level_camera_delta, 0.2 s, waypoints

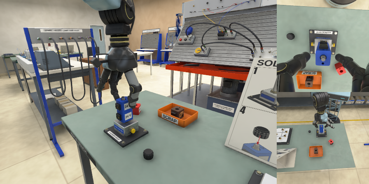R -59 192 495, 0 100 0, -65 -1 76, 67, tips 0 -46 176, 30 124 157, 0 44 178, -30 123 158. Camera 1135, -1 33 95, 100 4 0

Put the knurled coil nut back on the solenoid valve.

R501479499500499500508t500496500i500500500m500503500r500501499
